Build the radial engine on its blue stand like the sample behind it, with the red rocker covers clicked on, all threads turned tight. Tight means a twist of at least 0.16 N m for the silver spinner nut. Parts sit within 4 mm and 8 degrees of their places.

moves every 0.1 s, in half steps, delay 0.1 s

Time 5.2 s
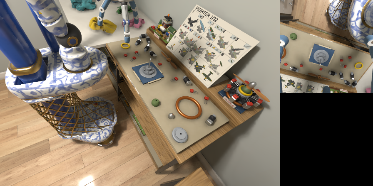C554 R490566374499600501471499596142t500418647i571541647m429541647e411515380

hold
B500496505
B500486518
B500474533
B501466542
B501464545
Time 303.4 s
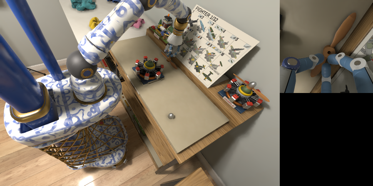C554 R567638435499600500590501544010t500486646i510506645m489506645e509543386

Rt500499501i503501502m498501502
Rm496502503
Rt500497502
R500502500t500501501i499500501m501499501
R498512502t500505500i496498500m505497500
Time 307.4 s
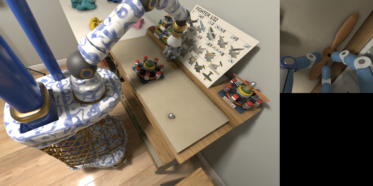C554 R566640434499600500589501545022t500481646i516509646m484509646e511544385

R504498504t500504498i494497497m506497497
R504502502t500499501i501501501m499501501
Rt500502500i498499500m502499500
Rt500504499i495497498m505497498
Rt500500501i501501501m499501501
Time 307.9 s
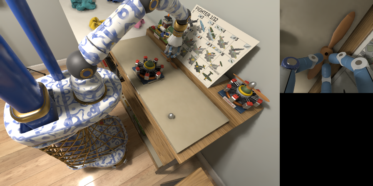C554 R567639435499600500589501545013t500485646i512507645m488507645e511545386

Rt500500501i500500501m500500501
R500502502i502501503m498501503
R500512502t500504500i498499501m502499501
R500524500i497498501m503498501
R500524498t500504500i496497500m504497500
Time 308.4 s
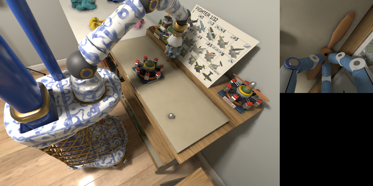C554 R567640436499600500589501545009t500487646i511506647m489506647e511545386

R500518500t500504501i496497500m505497500
R498510496t500504501i495497500m505497500
R495504492t500505500
R493506489t500503498i495497497m504497497
R493508487t500506496i491495494m508495494
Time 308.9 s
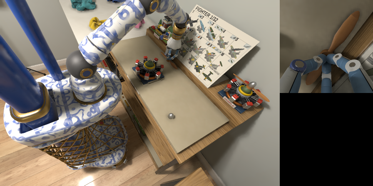C554 R567644435499600500589500545000t500492648i507504648m494504648e512546386

R495506488
R495504490t500507497i491495495m509495495
R496500496
R498496498i491495495
R500490498t500499498i498499497m502499497
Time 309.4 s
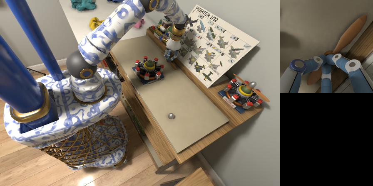C554 R565644433499600500589501545000t500493647i506503647m494504647e511544385

R500486498t500486500i511506500m489506500
R500490500t500477500i520512500m480511500
Rt500479501i519512501m480511501
R498498500500498500500t500488500i513508500
Rm494504500
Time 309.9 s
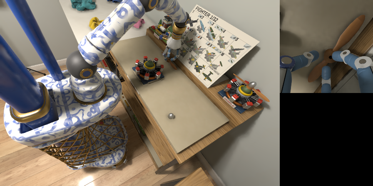C554 R565642433499600500589501545035t500473647i521512647m479512647e510543385

hold
R500500500500498500500
hold
hold
R498498500500498500500
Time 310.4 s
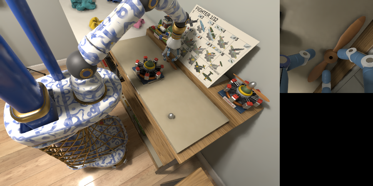C554 R565642433499600500588501547047t500469647i527516646m473516647e510543385

hold
hold
hold
R504510504500508500500
R508520507500514500500
